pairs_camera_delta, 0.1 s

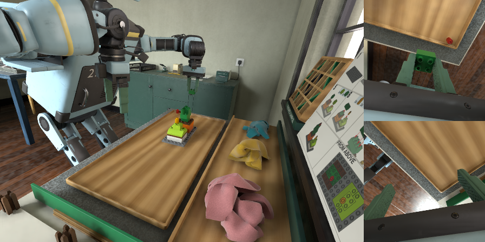R -196 -54 536, -7 92 39, 62 35 -71, 110. L 57 -172 979, -7 92 39, -94 -19 28, 31. Base. Camera 373, 7 -92 -39

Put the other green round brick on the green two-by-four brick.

R: position x=+0 y=+0 z=+0 rotation rx=-0.1 ry=+0.0 rz=+0.0 | L: position x=-2 y=+4 z=-10 grip=-31
